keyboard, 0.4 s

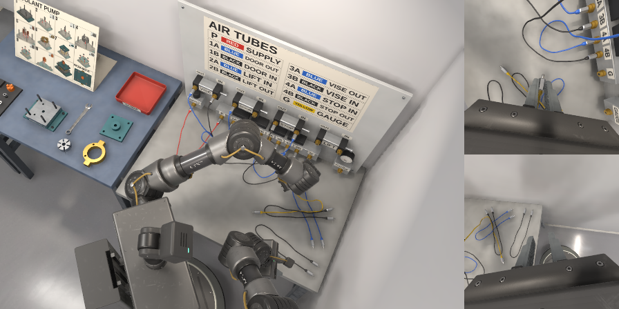R 213 1413 297, 47 88 -6, -12 0 -99, 28. L 277 1540 645, -16 96 23, 82 0 57, 12. Base. Camera 1692, 4 90 44, 100 -5 0

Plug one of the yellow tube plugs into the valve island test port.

L> d30 r9 w20 i2 e25 j1 x12
